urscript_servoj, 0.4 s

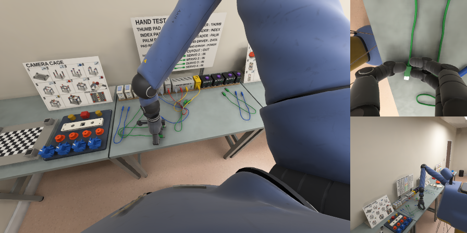R joints 119 7 -129 134 -46 0 -142, 469 11 6, 0 0 -100, 98 -19 0, 7, tips 0 -17 158, 15 11 160, -15 14 160. Torso joints 606. Base. Head -12 52. Camera 129 -18 614, 60 -13 -79, -21 -98 0
servoj([2.0829, 0.1169, -2.2566, 2.3448, -0.7955, -0.0042, -2.4771])
rq_move(244)
set_thumb([0.000, -0.017, 0.158])
set_index([0.015, 0.011, 0.160])
set_middle([-0.015, 0.014, 0.160])
set_torso([0.606])
set_base([0.000, 0.000, 0.0000])
set_head([-0.2085, 0.9072])

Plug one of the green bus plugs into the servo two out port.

servoj([2.0987, 0.1252, -2.2464, 2.3498, -0.7997, 0.0131, -2.4760])
rq_move(255)
set_thumb([0.000, -0.011, 0.156])
set_index([0.015, 0.007, 0.158])
set_middle([-0.015, 0.010, 0.158])
